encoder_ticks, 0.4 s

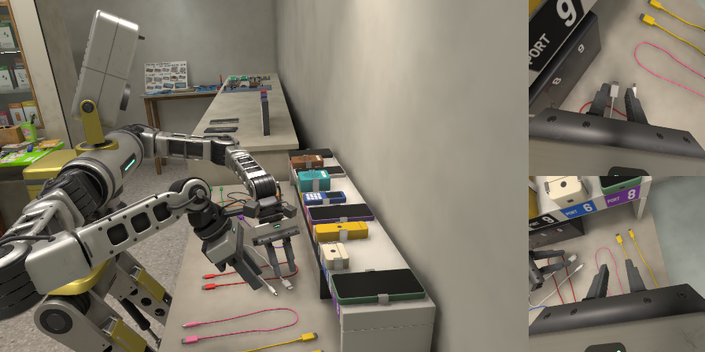R joints 111 82 -102 125 77 -73 45, 437 -331 155, 50 0 -86, 1 -100 0, 31. L joints 82 -1 -90 70 80 -57 6, 501 -162 48, 21 -46 -86, -91 -41 0, 30. Torso joints 334. Base. Camera 472 -953 610, -1 93 -37, 100 -1 -6
3311,2977,887,3469,2920,1212,2555,31,2982,2039,1019,2841,2955,1401,2115,30,334,0,0,2048

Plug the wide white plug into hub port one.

3311,2977,887,3469,2920,1212,2555,31,2955,2039,1003,2834,2925,1423,2137,30,334,0,0,2048
